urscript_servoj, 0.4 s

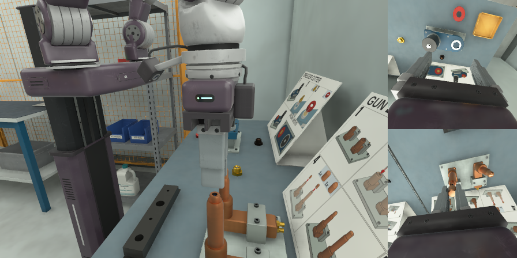R joints 31 48 11 79 0 42 -30, 473 -434 205, 0 0 -100, 1 100 0, 19. L joints 4 14 24 107 0 35 -4, 411 209 282, 1 0 -100, 0 100 0, 94. Torso joints 885. Base. Camera 516 -682 350, -25 91 -32, 97 25 -5
servoj([0.5369, 0.8381, 0.1908, 1.3759, -0.0001, 0.7407, -0.5295]) # right
rq_move(203) # right
servoj([0.0619, 0.2391, 0.4200, 1.8635, 0.0056, 0.6076, -0.0674]) # left
rq_move(0) # left
set_torso([0.885])
set_base([0.000, 0.000, 0.0000])

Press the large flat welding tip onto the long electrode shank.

servoj([0.5374, 0.8753, 0.2102, 1.3643, 0.0003, 0.6937, -0.5305]) # right
rq_move(255) # right
set_base([0.000, 0.000, 0.0002])
